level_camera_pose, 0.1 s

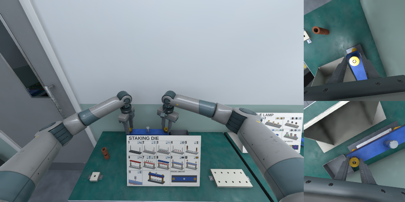R 100 572 506, 0 100 0, -80 0 60, 32. L -157 576 511, 0 100 0, 27 0 96, 50. Base. Camera 1553, 0 55 84, 100 0 0
R525643377500600500420500560032 L461644378500600500527500596050 B500500500

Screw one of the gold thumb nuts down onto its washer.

R525643377501600501446500584028
